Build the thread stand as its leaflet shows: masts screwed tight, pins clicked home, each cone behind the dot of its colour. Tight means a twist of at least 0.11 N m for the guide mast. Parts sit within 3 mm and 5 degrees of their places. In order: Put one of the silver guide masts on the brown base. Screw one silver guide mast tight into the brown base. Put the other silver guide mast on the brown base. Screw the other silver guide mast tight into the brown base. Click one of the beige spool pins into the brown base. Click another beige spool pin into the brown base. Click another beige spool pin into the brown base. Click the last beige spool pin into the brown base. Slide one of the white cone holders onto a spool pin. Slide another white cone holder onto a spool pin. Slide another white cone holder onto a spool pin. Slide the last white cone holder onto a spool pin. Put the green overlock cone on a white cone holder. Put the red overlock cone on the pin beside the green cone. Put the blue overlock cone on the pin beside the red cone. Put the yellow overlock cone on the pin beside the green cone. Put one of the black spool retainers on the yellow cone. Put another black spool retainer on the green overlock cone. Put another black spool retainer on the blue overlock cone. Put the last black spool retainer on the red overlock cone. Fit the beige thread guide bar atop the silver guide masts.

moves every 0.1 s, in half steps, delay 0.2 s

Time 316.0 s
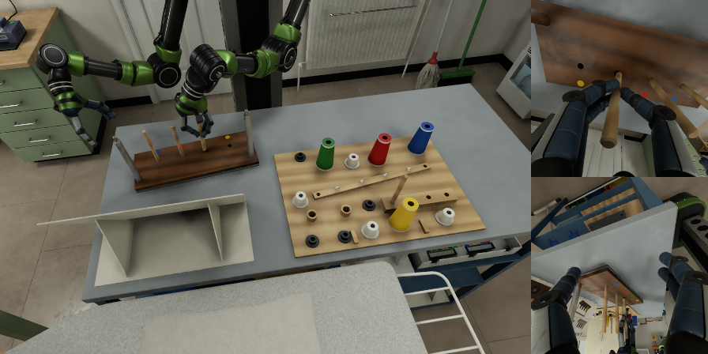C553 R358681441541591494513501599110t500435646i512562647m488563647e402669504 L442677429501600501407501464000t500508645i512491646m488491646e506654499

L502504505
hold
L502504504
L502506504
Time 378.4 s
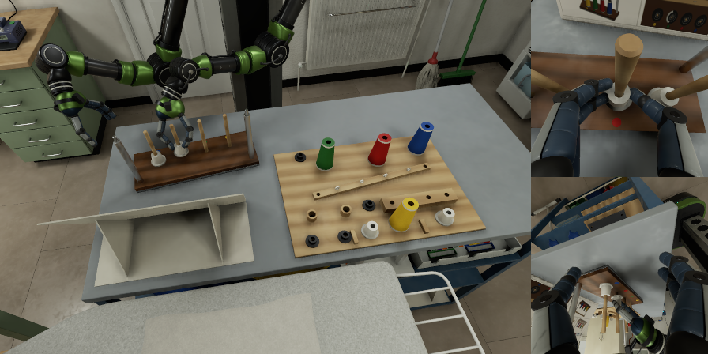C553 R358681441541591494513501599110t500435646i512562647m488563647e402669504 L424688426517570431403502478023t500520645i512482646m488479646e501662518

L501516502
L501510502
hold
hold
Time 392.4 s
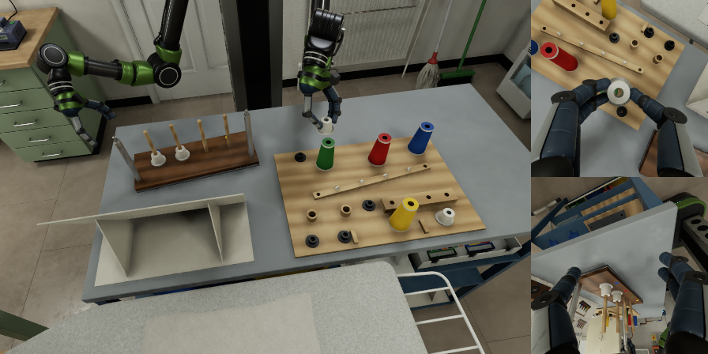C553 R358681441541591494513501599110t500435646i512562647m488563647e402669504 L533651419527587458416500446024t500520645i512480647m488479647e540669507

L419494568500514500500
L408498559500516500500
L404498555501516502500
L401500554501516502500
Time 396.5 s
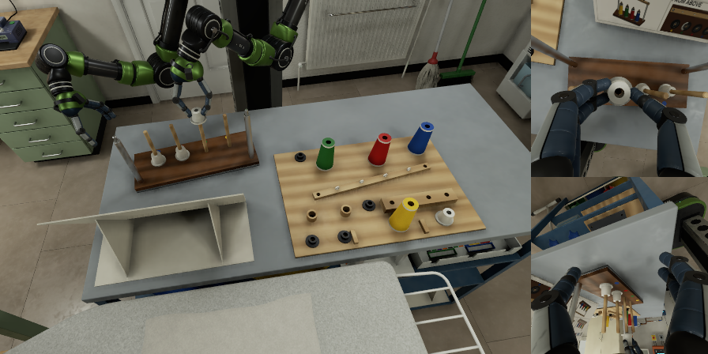C553 R358681441541591494513501599110t500435646i512562647m488563647e402669504 L444656431509590457403499478024t500521646i512480646m488479646e504659508

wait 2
L503500501
L503504501
L503506501
L502508504
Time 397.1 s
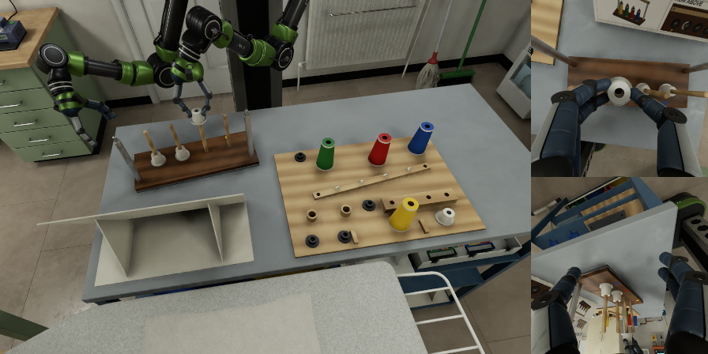C553 R358681441541591494513501599110t500435646i512562647m488563647e402669504 L444657431509590456403499478024t500521646i512480646m488479646e504659508

L502512504
L502520504
L501528502498500501500
L501534502496500500500
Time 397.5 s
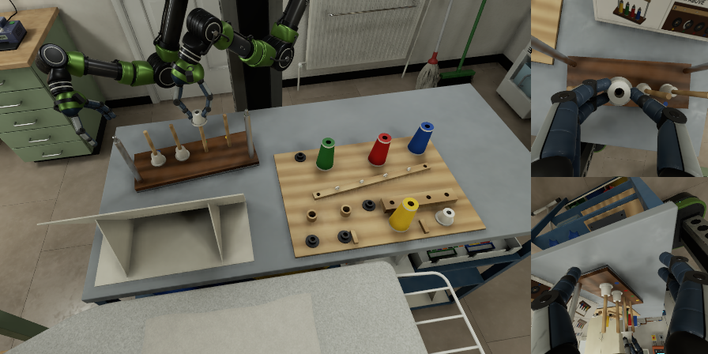C553 R358681441541591494513501599110t500435646i512562647m488563647e402669504 L444659431509590457403499478024t500521646i512480646m488479646e505660509

L502538504490500498500
L500540504486500498500
L500542504481500498500
L500544504479500497500
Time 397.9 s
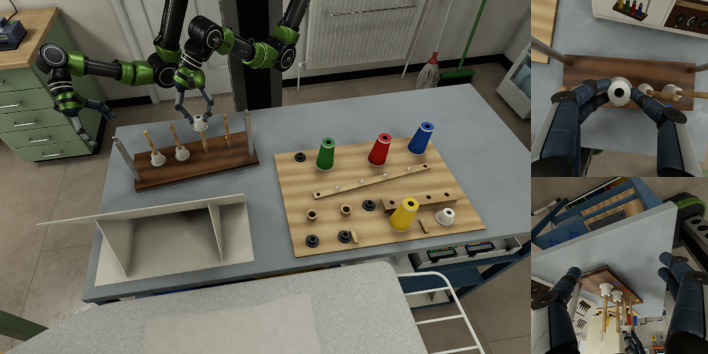C553 R358681441541591494513501599110t500435646i512562647m488563647e402669504 L444665430510588454403499478024t500521646i512480646m488479646e507663513

L502546504478500495500
L502546504478500495500
L501546506478500495500
L501544506476500496500
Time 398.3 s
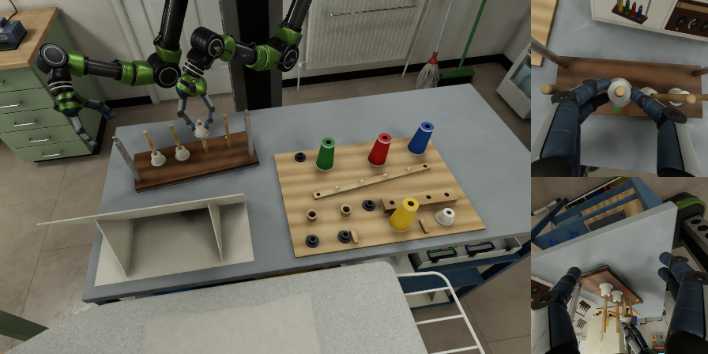C553 R358681441541591494513501599110t500435646i512562647m488563647e402669504 L444672431512582444403499478024t500521646i512480647m488479646e511667519

L501544506477502497500
L500544504479502497500
L500544504484500499500
L499544503490500498500
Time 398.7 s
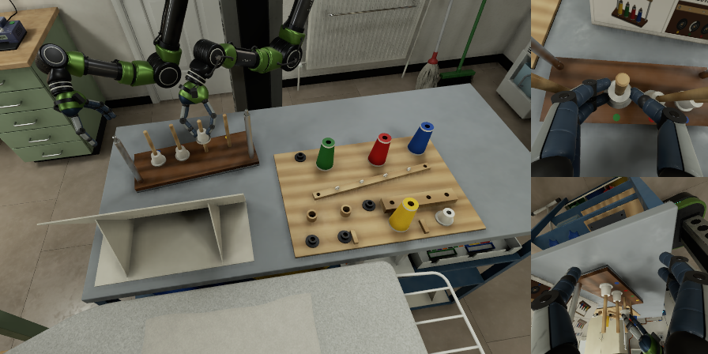C553 R358681441541591494513501599110t500435646i512562647m488563647e402669504 L444679431514574434402499478024t500521646i512480647m488479646e515670524

L502542504
L503538501497500499500
L503532503
L503528503
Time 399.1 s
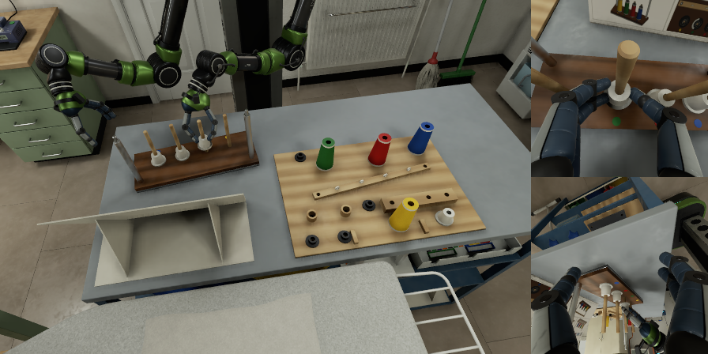C553 R358681441541591494513501599110t500435646i512562647m488563647e402669504 L443687431515570430402499478024t500521646i512480647m488479646e517672527

L502524504
L501520502
hold
hold
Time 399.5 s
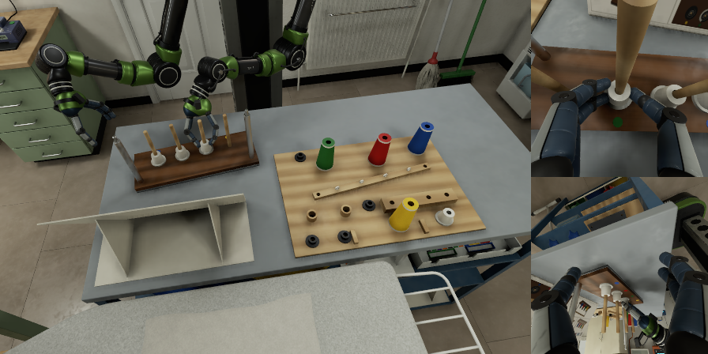C553 R358681441541591494513501599110t500435646i512562647m488563647e402669504 L443692431515570430402499478024t500521646i512480647m488479646e518672528

hold
L503504501
L503506501t500495498i500504499m500503499
Lt500498500i500501500m500501500
Lt500501500i500499500m500499500
Lt500502500i500498500m500498500
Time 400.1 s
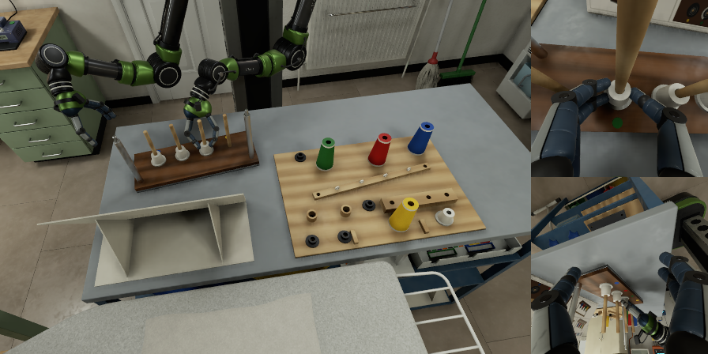C553 R358681441541591494513501599110t500435646i512562647m488563647e402669504 L443692431515570430402499478025t500521646i512480647m488479646e518672528

Lt500503500i500497500m500497500
Lt500504500i500496500m500495501
Lt500506500i500495500m500492501
Lt500504500m500491502
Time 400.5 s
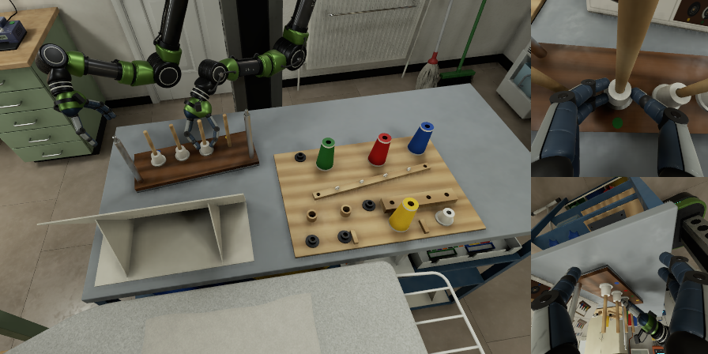C553 R358681441541591494513501599110t500435646i512562647m488563647e402669504 L443693431515570430402499478029t500524646i512478647m488478645e518672528

Lm500490502
Lm500491502
Lm500501500
hold
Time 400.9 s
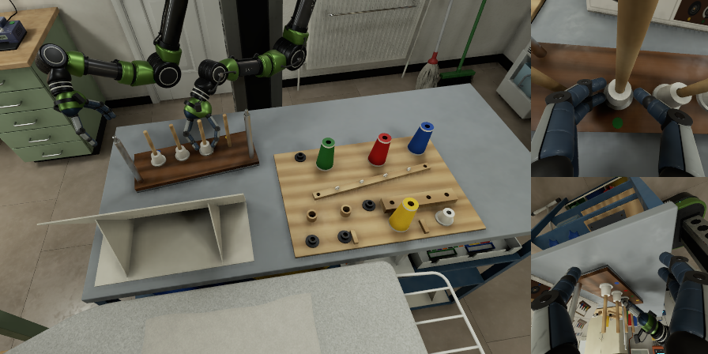C553 R358681441541591494513501599110t500435646i512562647m488563647e402669504 L443693431515570430402499478040t500528646i512473647m488470647e518672528

hold
L501494502t500503500i500497500m500500499
L501490502i500496500m500498500
L502478504
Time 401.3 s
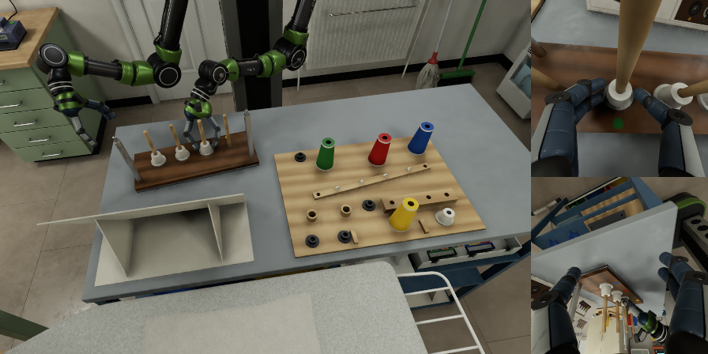C553 R358681441541591494513501599110t500435646i512562647m488563647e402669504 L444693431515570430402499478039t500529646i512473647m488471647e518672528

L500466504m500498500
L498448510
L497432512
L499426512503500501500
